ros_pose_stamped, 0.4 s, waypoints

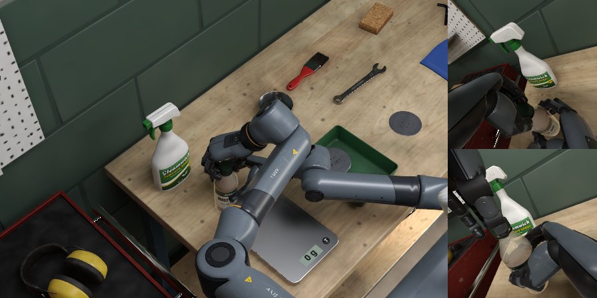R 632 -42 973, 15 89 -43, 99 -16 1, 48, tips 17 16 123, 26 79 124, 6 82 124, -16 80 121. L 630 -44 1061, 1 0 -100, -77 -64 -1, 27, tips 17 -25 123, 26 -70 125, 6 -68 124, -14 -63 121. Camera -23 583 2279, 45 -43 -79, -71 -71 -2
right_pose: {position: {x: 0.6320, y: -0.0421, z: 0.9733}, orientation: {x: -0.642, y: -0.552, z: -0.409, w: 0.340}}
right_gripper: {position: 0.0481}
right_thumb: {thumb_x: 0.0169, thumb_y: 0.0158, thumb_z: 0.1234}
right_index: {index_x: 0.0265, index_y: 0.0791, index_z: 0.1245}
right_middle: {middle_x: 0.0056, middle_y: 0.0818, middle_z: 0.1243}
right_ring: {ring_x: -0.0156, ring_y: 0.0804, ring_z: 0.1206}
left_pose: {position: {x: 0.6302, y: -0.0441, z: 1.0607}, orientation: {x: -0.904, y: 0.427, z: -0.005, w: 0.001}}
left_gripper: {position: 0.0275}
left_thumb: {thumb_x: 0.0166, thumb_y: -0.0254, thumb_z: 0.1233}
left_index: {index_x: 0.0256, index_y: -0.0703, index_z: 0.1248}
left_middle: {middle_x: 0.0056, middle_y: -0.0684, middle_z: 0.1244}
left_ring: {ring_x: -0.0140, ring_y: -0.0628, ring_z: 0.1213}

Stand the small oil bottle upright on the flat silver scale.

right_pose: {position: {x: 0.6323, y: -0.0422, z: 0.9691}, orientation: {x: -0.644, y: -0.551, z: -0.407, w: 0.341}}
right_gripper: {position: 0.0332}
right_thumb: {thumb_x: 0.0196, thumb_y: 0.0558, thumb_z: 0.1104}
right_index: {index_x: 0.0245, index_y: 0.0562, index_z: 0.1194}
right_middle: {middle_x: 0.0056, middle_y: 0.0680, middle_z: 0.1212}
right_ring: {ring_x: -0.0156, ring_y: 0.0746, ring_z: 0.1200}
left_pose: {position: {x: 0.6322, y: -0.0433, z: 1.0598}, orientation: {x: -0.825, y: 0.565, z: -0.001, w: -0.001}}
left_gripper: {position: 0.0081}
left_thumb: {thumb_x: 0.0198, thumb_y: -0.0526, thumb_z: 0.1142}
left_index: {index_x: 0.0246, index_y: -0.0521, index_z: 0.1196}
left_middle: {middle_x: 0.0056, middle_y: -0.0600, middle_z: 0.1214}
left_ring: {ring_x: -0.0141, ring_y: -0.0627, ring_z: 0.1213}
